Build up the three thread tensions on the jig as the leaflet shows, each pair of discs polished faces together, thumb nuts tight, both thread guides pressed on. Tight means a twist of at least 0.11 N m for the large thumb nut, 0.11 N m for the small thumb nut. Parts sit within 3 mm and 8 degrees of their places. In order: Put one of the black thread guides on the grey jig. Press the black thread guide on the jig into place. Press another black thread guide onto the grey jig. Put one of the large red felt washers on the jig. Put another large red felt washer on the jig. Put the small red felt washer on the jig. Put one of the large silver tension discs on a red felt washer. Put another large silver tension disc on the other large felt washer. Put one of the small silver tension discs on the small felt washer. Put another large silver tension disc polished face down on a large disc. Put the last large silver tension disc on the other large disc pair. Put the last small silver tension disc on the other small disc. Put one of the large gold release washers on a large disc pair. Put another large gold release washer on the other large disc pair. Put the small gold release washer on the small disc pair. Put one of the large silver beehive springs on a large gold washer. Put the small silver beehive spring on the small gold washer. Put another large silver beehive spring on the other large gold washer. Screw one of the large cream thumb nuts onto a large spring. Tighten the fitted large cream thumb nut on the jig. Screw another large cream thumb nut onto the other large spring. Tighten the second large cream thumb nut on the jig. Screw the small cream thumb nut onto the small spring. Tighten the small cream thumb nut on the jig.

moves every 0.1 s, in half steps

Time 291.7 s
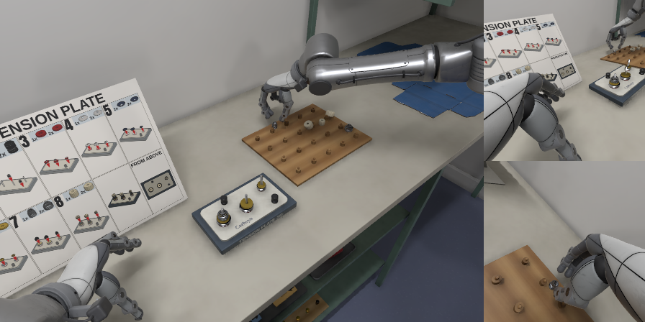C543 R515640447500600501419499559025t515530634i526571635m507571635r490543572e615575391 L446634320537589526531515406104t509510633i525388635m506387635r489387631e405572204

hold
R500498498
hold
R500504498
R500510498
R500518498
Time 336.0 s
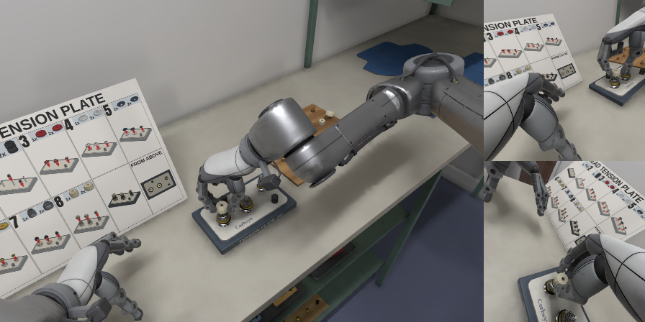C543 R482632358497600501403497523018t516534635i526568635m506568636r489546563e587587394 L445634320537589526531515406104t509510633i525388635m506387635r489387631e405572204

R502500499t499507498
R502502500t499507498
Rt499506498
R500500500t499506499
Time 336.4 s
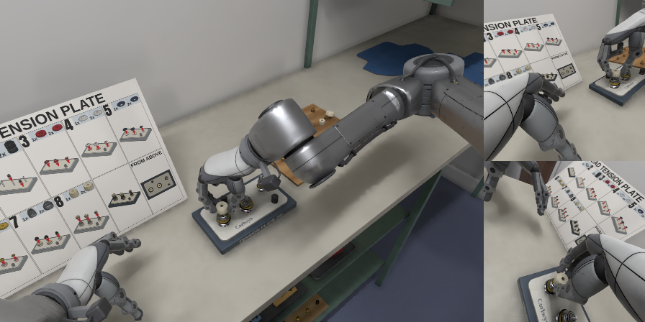C543 R482633358497600501403497523018t516534635i526568636m506568636r489546563e588588394 L445634320537589526531515406104t509510633i525388635m506387635r489387631e405572204

R502502499t499506499
R502502499t499506498e498496500
Rt500507498
R502502500t500508498i499495499m501497499
Rt500509498r500500499
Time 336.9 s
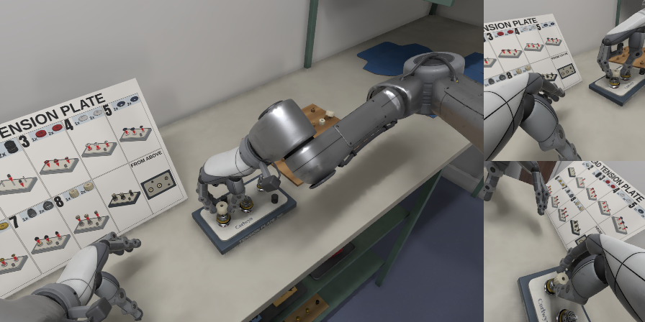C543 R482633358497600501403497523017t516534634i526568636m507568636r489546563e588587394 L445634320538589526531515406104t509510633i525388635m506387635r489387631e405572204

Rt500509497i499495498
Rt500509497r500501498
Rt500509497m500496498
R500502498500504500500t500508498
R500502498500512500500t500508498
R502500499500522500500t500509498m500497499
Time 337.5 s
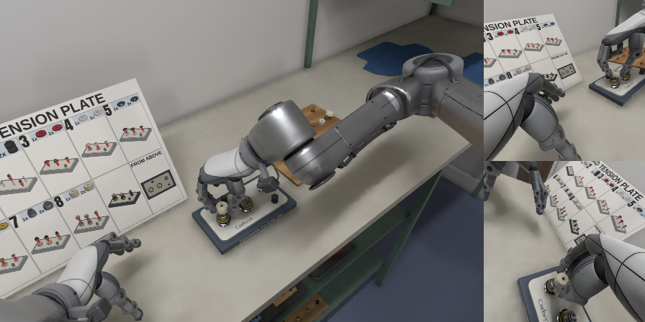C543 R481633358497600501404497527017t516534634i526568635m507567635r489547561e587588393 L445634320537589526531515406104t509510633i525388635m506387635r489387631e405572204

R503500497500530500500t500509498
R503500497500536500500t500509498
R502500499500538500500t500509498
R502500499500538500500t500508498
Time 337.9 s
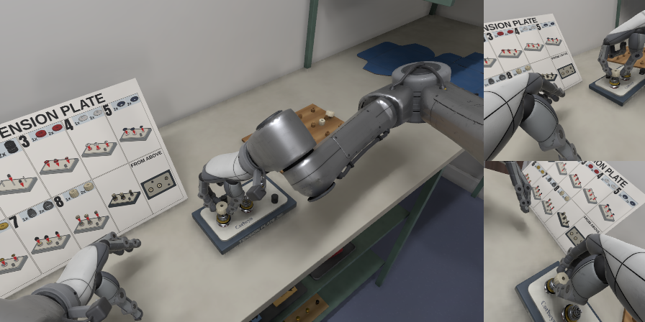C543 R482633358497600501413497548017t516535634i526568635m507568635r489547561e582592392 L445634320537589526531515406104t509510633i525388635m506387635r489387631e405572204

R502500499502536500500t500508498
R502502499502536499500t500508498e458510494
R502502499500536498500t500508498
R502502499500536500500t500508498
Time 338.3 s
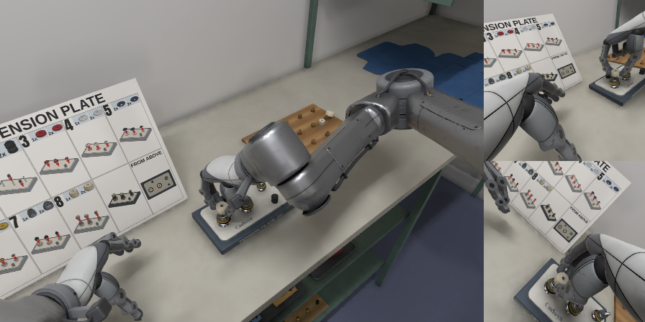C543 R482633358498600502425497567017t516535634i526568635m507568635r489547561e574594391 L445634320537589526531515406104t509510633i525388635m506387635r489387631e405572204

R502502499500538500500
R502502499500538498500
R500502498500536498500e455504489
R502502499500536498500e456486494
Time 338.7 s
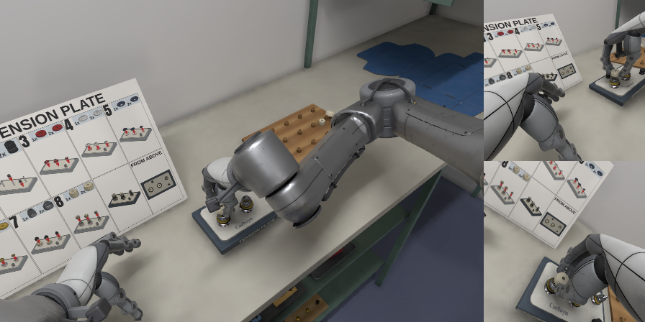C543 R482633358498600502448497585017t516535634i526568635m507568635r489547561e566597389 L445634320537589526531515406104t509510633i525388635m506387635r489387631e405572204

R503502497500538500500e458474496
R502500499500536500500e458472494
R502500499500536498500e458466494
R502502499500536498500e458452496
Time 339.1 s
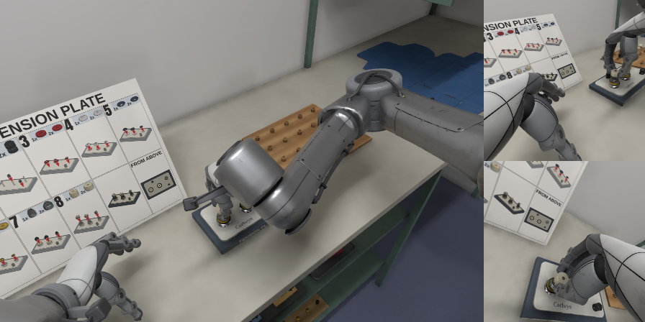C543 R482633357499600503468497595017t516535634i526569635m507568635r489547561e558591388 L445634320538589526531515406104t509510633i525388635m506387635r489387631e405572204

R500500498500536500500e459436499
R502500499500538500500e460434497
R502500500500538500500e461440493
R502500500500536498500e462448489
